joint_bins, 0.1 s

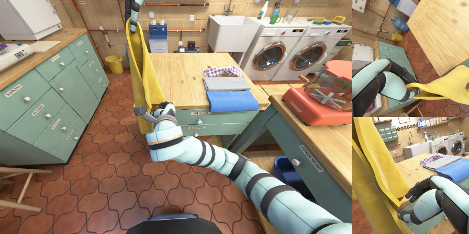R joints 60 10 -45 122 34 -135 173, 522 46 931, 61 60 -52, 70 -72 -1, 28, tips 13 19 104, 18 59 105, 4 60 105. L joints 141 35 -88 54 148 -143 110, 583 84 1159, -28 23 -93, -93 -32 20, 0, tips 13 -32 104, 18 -46 104, 3 -42 106. Torso joints 140. Base. Head -3 34. Camera 221 -4 1243, 64 -4 -77, -5 -100 1

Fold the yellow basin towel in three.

124 120 128 124 116 125 129 87 128 128 128 128 128 128 128 128 128 128 128 128 129 128 128 128 0 128 128 128 128 128 128 128 128 128 129 128 128 128 128 128
